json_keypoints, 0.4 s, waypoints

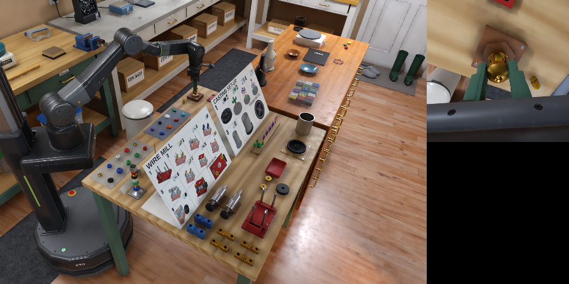R 730 292 72, 0 0 -100, -22 -97 0, 27. Base. Camera 468 -1245 1064, 18 72 -67, 98 -20 5
{"arm": {"points": [729.5, 292.3, 192.4, 734.8, 315.1, 72.4, 724.3, 269.7, 72.4]}, "base": [0.0, 0.0, 0.000]}

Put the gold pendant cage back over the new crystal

{"arm": {"points": [729.7, 292.2, 191.2, 738.1, 299.0, 71.2, 721.5, 285.8, 71.2]}}
